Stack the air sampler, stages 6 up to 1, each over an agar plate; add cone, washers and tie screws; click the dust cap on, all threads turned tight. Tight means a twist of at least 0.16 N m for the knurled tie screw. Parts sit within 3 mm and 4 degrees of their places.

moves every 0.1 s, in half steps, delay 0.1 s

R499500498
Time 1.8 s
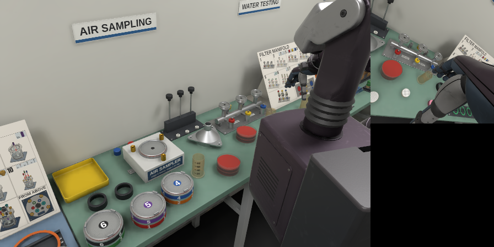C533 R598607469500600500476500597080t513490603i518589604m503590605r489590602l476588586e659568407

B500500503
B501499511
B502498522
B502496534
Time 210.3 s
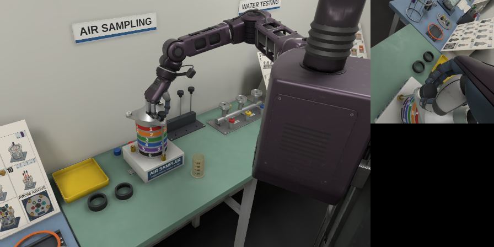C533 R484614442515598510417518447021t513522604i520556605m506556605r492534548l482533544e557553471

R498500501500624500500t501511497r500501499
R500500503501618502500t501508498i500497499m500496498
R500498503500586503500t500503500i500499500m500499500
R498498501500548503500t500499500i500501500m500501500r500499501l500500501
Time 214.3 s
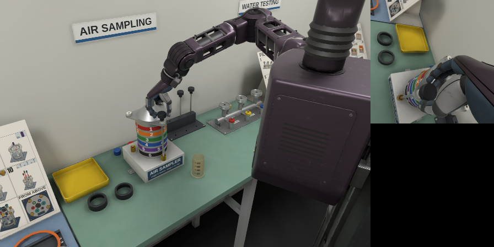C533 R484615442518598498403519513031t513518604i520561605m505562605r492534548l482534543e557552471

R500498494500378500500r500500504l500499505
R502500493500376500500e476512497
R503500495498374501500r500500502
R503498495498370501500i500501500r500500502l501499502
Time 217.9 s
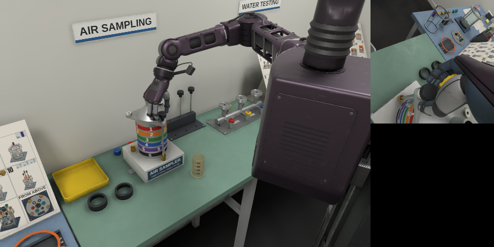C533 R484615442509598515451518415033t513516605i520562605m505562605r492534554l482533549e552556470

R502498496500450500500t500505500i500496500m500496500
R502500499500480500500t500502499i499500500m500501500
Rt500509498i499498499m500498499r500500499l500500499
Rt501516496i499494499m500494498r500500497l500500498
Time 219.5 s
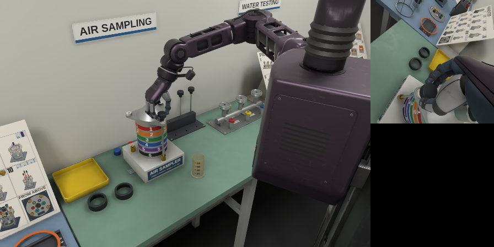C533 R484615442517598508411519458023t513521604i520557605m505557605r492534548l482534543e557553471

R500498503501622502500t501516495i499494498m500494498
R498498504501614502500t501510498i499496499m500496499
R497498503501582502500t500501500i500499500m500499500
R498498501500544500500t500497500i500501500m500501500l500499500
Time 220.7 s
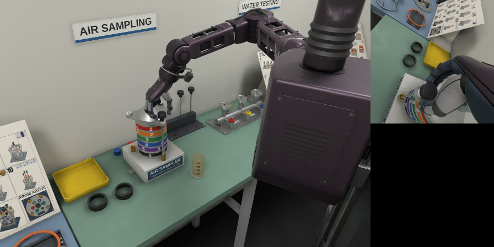C533 R484615442517598508412519457032t513517605i520562605m506561605r492534550l482533546e558552471

R503500495498372501500r500500504l500500501e455514491
R505498493498370501500t500504500i500497500m500497500r500500503l500500503
R503498495500398500500t500505500i500496500m500495500
R502500496500438500500t500505500i500496500
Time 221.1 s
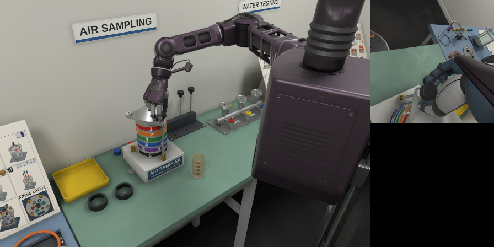C533 R484615442505598517474517405029t513518605i520560605m506561605r492534555l482533549e550555469

R500500497500474500500t500501500i500501500m499500500
Rt500507498i500499500m500498499r500500499
R502498496t501515496i499495499m500495498r500500497l500500498
Rt501516496i499494499m500494498l501500498
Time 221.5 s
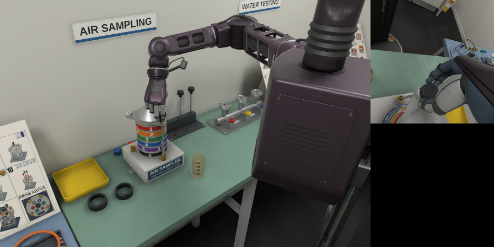C533 R484615442502599517491517402024t514521604i520558605m505558605r492534555l482533550e546557468

Ri499495499
R500498494501502502500t501517494i499493498m500493497r500500498l501500498
R500498494501512502500t501518494m500492497r500500498
R499498496501536502500r500500498l500500498
R497498497502578499500m499493498r500500498l500500498e535488510
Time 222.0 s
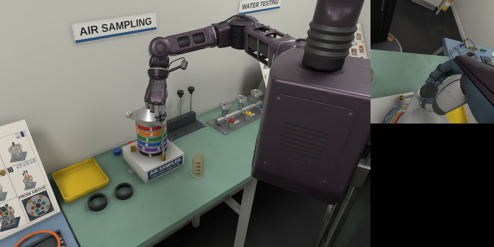C533 R484615442502598517489517402022t513522604i519557605m505557604r492534552l483533547e547557468

R496498498502610499500r500500498
R496498498501626502500r500500498l500500498
R496498501500626503500
R496498501500624503500e527480503
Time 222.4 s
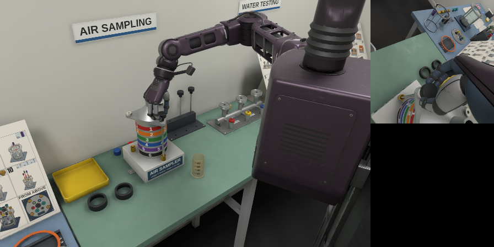C533 R484615442513598514433519429021t513523604i520557605m505557604r492533549l482533545e555554470

R496498501500622500500t501517495r499501499l500501499
R497498503500624500500
R497498503500620500500t501513496i499495499m500495498
R497498503501594502500t500505499i500498500m500498500r501500500
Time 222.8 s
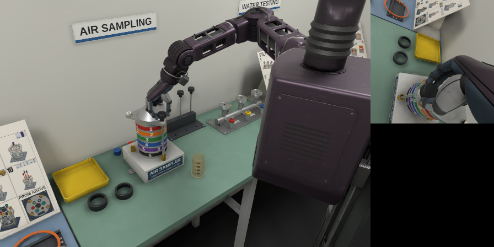C533 R484615442519598500402519501021t513523604i520557605m504557604r492534548l482534543e558551471

R498498501501556502500t500499500i500501500m500501500r501499501l500499500
R498498501500516500500t500498500i500503500m500503500
R499498498500486500500t501498500i500504500m500504500
R499500496500444500500i500502500m500502500
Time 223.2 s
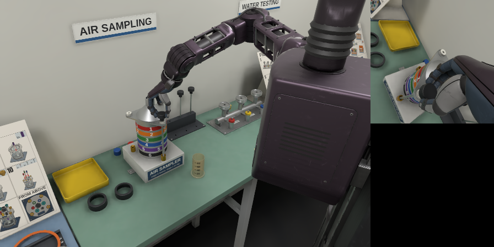C533 R484615443516598493411517542025t513520604i520558605m504558604r492533549l482533543e555552470

R500500494499406498500m500501500
R500500494499384498500
R500498494500380500500t500498500r500500501l500500501
R500498494501380502500t499498500i500501500m500501500r500500502l500501503
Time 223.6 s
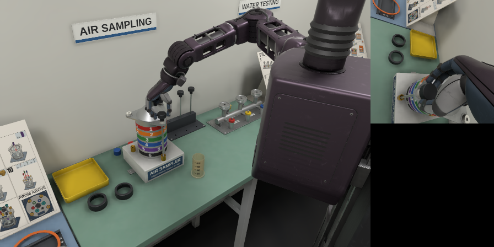C533 R484615442519598501402519491029t514518604i520560605m504560605r492533549l482533543e558552471

R502500493500376500500r499501504l500500503e472510495
R503500495500372500500r499500503
R503498495500370500500i500501500m501501500l500500501
R503498495498388501500t500505500i500496500m501496500r500500503l501499504
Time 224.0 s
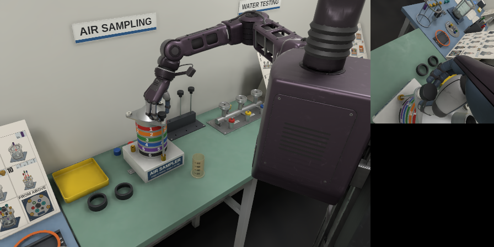C533 R484615442511598515440519422031t513517604i520561605m504561605r492534552l482533546e554554470

R503500495498426501500
R503500497500464500500t500505500
Rt500502499i500501500m500501500
Rt500508498i500498500m500499500r500500499l500501499
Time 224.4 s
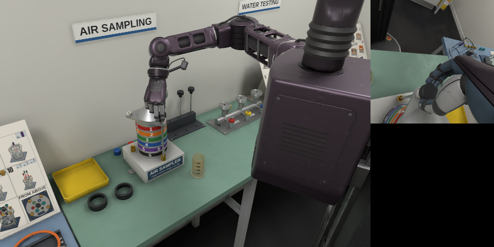C533 R484615442502599517490517402025t513520605i520558605m505558605r492534555l482532550e547557468

Rt501516496i499494499m500494498r500500497l500500498
Rt502520494i499492498m499492497
Rl501500498
R500498494500508500500t502520494i499491498m500491498r500500498l501500498e507492502
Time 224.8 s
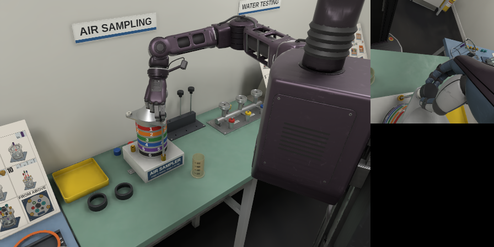C533 R484615442502598517491517402021t513522604i520557605m505557604r492534553l482532548e546557468

R499498496500524500500r500500498e514490504
R499500496502564499500r500500498l500500498
R497500497503604500500t502518494i499493498m499493497r500500498l500500498
R497500500501624502500t501515496i499495499m499495498r500500498e556482513
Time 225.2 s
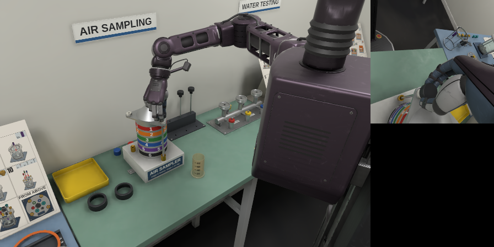C533 R484615442507598517464518408021t513522604i520556605m506556605r492533551l483533546e549556469

R497498500500626503500t501511497i499497499m500497499r500501498l500501498
R496498501498624501500t501510498
R496500501500622500500t501509498
R497500503500624500500t501510498i500496499r499501499l500501499
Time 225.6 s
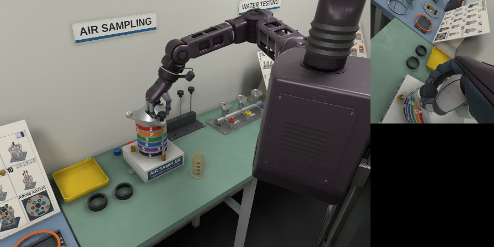C533 R484615442517598507408518465022t512522604i520557605m505557605r492534548l482534544e557552471

R500500503500624500500
R500498503501604502500t501505499i500498500m500498500
R498498501501568502500t500499500i499500500m500501500r501499501l500499501
R498500501501526502500t500497500i499502500m500502500
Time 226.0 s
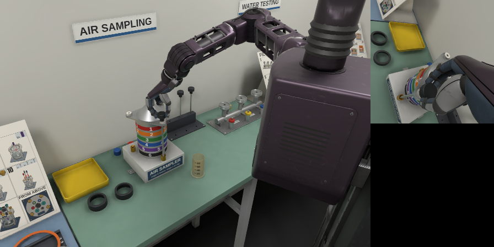C533 R484615443517598494409518536023t513521605i520557605m506558605r491535548l482534543e556552470

R499500498500496500500t500496500i499505500m500504500
R499500496499456498500i500504500m500503500
R500500494499416498500i500502500
R500498494500388500500t500499500m500501500r500500502l500500501
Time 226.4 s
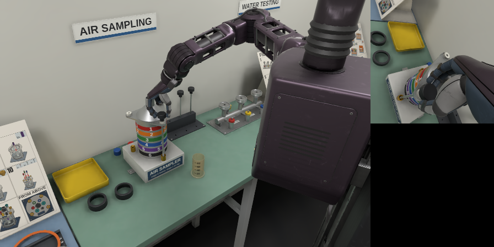C533 R483615443518598496405518526031t512517605i519561605m506561605r492534549l482533544e555552470

R500498494498380501500r499501504l501499502e513498502
R500498494500380500500i501500500r499500504l500499504
R500498494500378500500r500499503
R502500493500374500500i500501500r500499502l500500502
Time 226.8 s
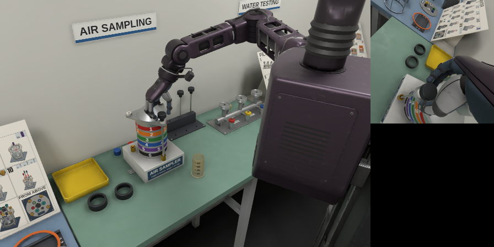C533 R484615443516598509415519450032t512517605i520561605m506562605r492534553l482532547e558552471

R503500495498370501500r500500502l501500501
R503500495498380501500t500506500i500495500m500495500l500500502e446514486
R503498495500414500500i500495500
R502498496500452500500i500495500r500500501
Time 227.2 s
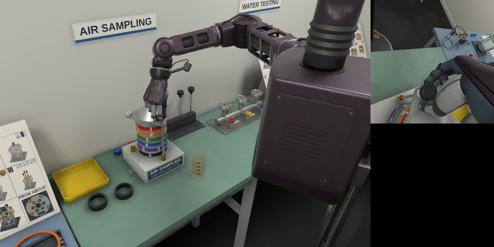C533 R484615442504598517478517404027t512519605i520560605m506559605r492534555l482532549e549556469

Rt500503499i500500499m499500500
R502500496500494500500t501512497i499497499m499497499r500500499l501501498
Rt501518494i499493498m499493497r500500497
Rt501520494i499492498m500492497
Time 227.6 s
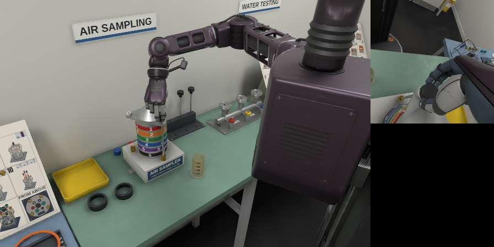C533 R484615442502599517492517402023t513521604i519557605m505557605r492534555l482533549e546557468

Rt501521494i499491498m500491497r500500498l501500498
R500498494503508500500t501520494r500500498
R499498496503518500500i499492498r500500498l500500498
R497498497501552502500t501518495i499494499m500493498r500500498l500500498
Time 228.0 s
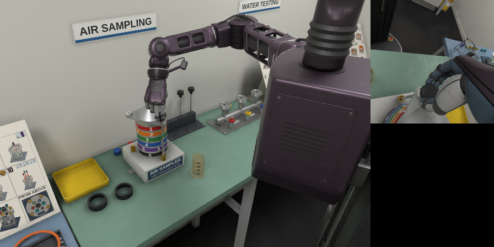C533 R484615442502598518489518402021t512522604i519556605m505556605r492534552l483533547e546557468

R496498498501594502500t501515496i500495499m500494498r500500498e549490514
R497498500500620500500t501514496i500496499m500495498r500500498l500500498
R497500500500626500500t500511497i499496499m500496499r500501498e548476509
R496500501500626500500t500510498i499497499m500496499
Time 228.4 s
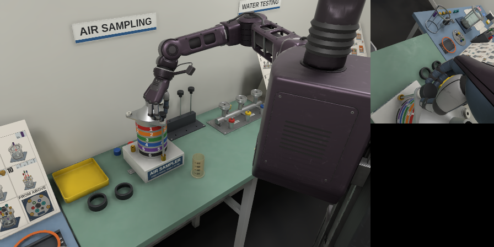C533 R484615442513598514434518427022t512522604i520556605m505557605r492533549l482533545e553555470

R498498501501622502500t500509498l500501499
R498498501501622502500t501510498r499501499
R498500504501622502500
R498500504500612503500t501506499i499498500m500497499
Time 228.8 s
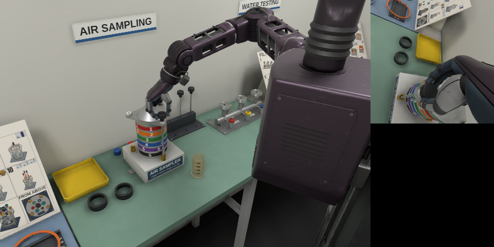C533 R484615442518598501402518499023t512522605i520557605m505558605r492535548l482534543e558551471

R498498501500578503500t500501500i500499500m500499500r501500500
R498498501500540500500t499498500i500502500m500502500r501499501
R500500500500506500500t499497500i500504500m500504500
R500500497500470500500t500497500i500504500m500505500
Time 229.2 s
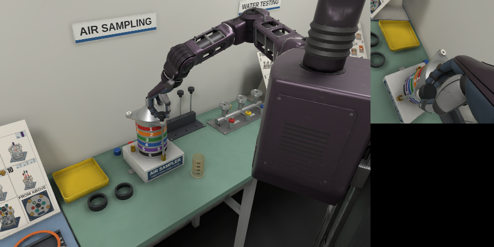C533 R484615443516598493411517543026t512519605i520558605m505558605r492534548l482534543e555552470

R500500494499426498500i500502500m500503500
R499498493500394497500t500498500r500500502l500500501
R499498493500382500500i500501500l500499503
R500498494498380501500r499501504l500499502
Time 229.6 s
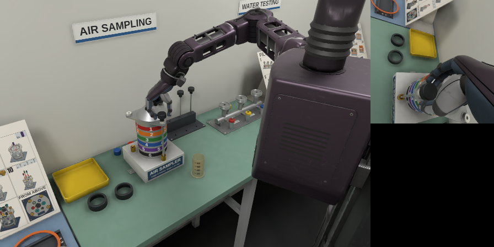C533 R484615442519598502402519493032t512517605i520561605m505562605r492534549l482534544e558552471

R502500496500378500500r499500503l500499504e482508497
R502500493500376500500r500500503
R502500493500372500500r500500502l500500503
R503498495498372501500t501506499i500496500m500495500r500500503l501500502
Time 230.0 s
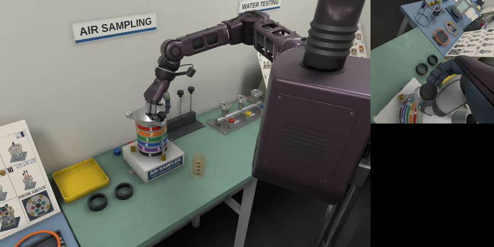C533 R484615442512598514439519423033t512516605i520562605m505562605r492534553l482533548e555554470

R503498495498404501500e458510488
R503498495500442500500i500496500m500495500
R503500497500474500500t500502500i499500500m500500499
Rt500508499i499498500m500498499r500500498l500500499
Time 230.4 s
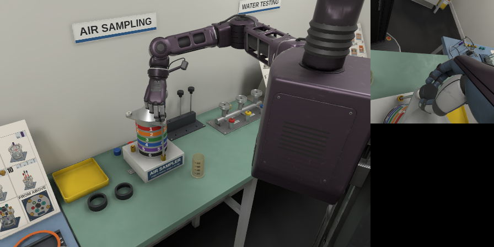C533 R484615442502598517490517402025t513520604i520558605m505557605r492534556l482533550e547557468

R500498497t501516496i499494499m500494498l500500498
Rt501520494i499492498m500491497r500500497
Rl501500498
R500498494503504500500t501519494i499491498m500490497r500500498l501500498
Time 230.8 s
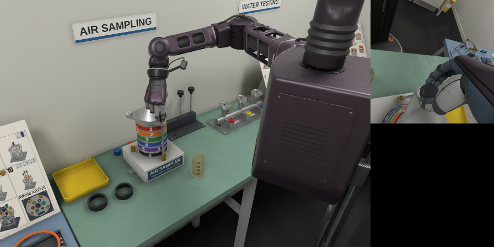C533 R484615442502599517492517402021t513522604i519557605m505557605r492534553l482533548e546557468

R499498496503514500500m500491497r500500498
R499500496500540500500t501518495i500492498r500500498l500500498
R499500498500582500500t501516495i500494498m500494498r500500498l500500498e542490512
R497500500501612502500t501513497i500496499m499495499r500500498
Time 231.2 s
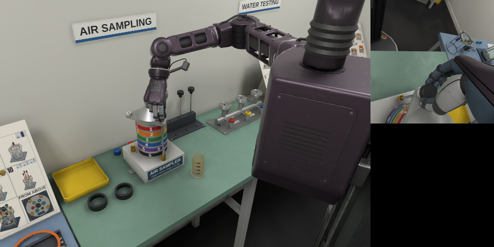C533 R484615442505598517474518405021t513522604i520556605m506556605r492534551l483533546e548557469

R497498500501624502500t501511497i499497499m499496499r500500498l500501498
R497498500500626500500t501509498i499498499m500496499r500501498
R497500503500624500500t501508498e527476503
R498500501500622500500l500501500
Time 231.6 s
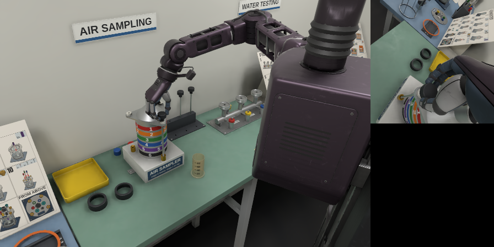C533 R484615442516598509413519454022t513522604i520557605m505557605r492534548l482534543e557553471

R498498501500624500500t501510497i499495499m500495498r499501499l500501500
R498498501500618503500t501509498i499496500m500495499r500501499
R498498501500588503500t500503500i500499500m500498500r500500499
R498498501501552502500t500499500i500501500m500501500r500499501l500499500
